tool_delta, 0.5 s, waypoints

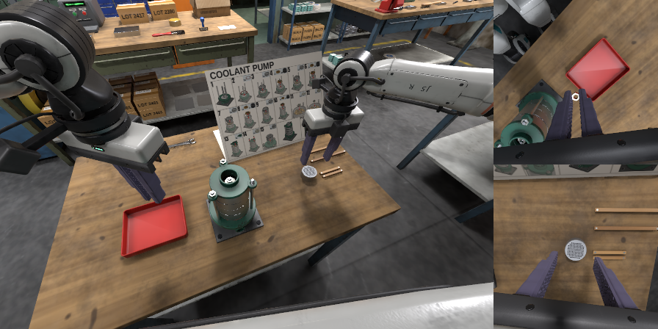R 208 425 377, 0 100 0, 98 0 21, 64. L -184 323 192, -1 100 0, -96 -1 27, 12. Base. Head -7 50. Camera 519, 0 77 64, 100 0 0

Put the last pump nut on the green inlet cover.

R500500500500500500500 L458421485501500430497 B500500500
